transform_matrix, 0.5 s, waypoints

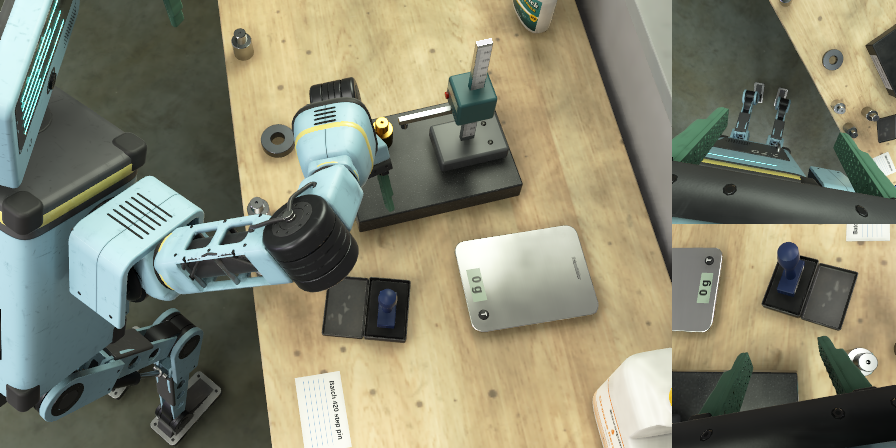R 369 -454 123, -27 -46 -85, -87 49 1, 68. L 361 -56 399, 0 0 -100, 0 -100 0, 110. Camera -136 -826 1429, 32 28 -91, 59 -81 -4
right matrix: -0.410 -0.872 -0.267 0.369 -0.742 0.489 -0.459 -0.454 0.531 0.010 -0.847 0.123; gripper: 0.068
left matrix: 1.000 0.002 0.001 0.361 0.002 -1.000 0.000 -0.056 0.001 0.000 -1.000 0.399; gripper: 0.110

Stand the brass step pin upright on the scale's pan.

right matrix: -0.359 -0.918 -0.170 0.494 -0.835 0.398 -0.380 -0.357 0.417 0.006 -0.909 0.152
left matrix: 1.000 0.002 0.000 0.362 0.002 -1.000 -0.001 -0.056 0.000 0.001 -1.000 0.398
